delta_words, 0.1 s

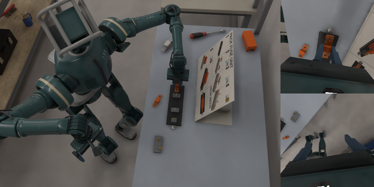R -276 1059 386, 0 100 0, -62 0 -78, 110. L 97 1322 827, 0 100 0, 99 0 -15, 24. Base. Camera 1392, -7 86 51, 100 8 0

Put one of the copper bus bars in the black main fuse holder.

R right 0 L left 2 down 4 near 11 ccw 1 close 24 B500500500
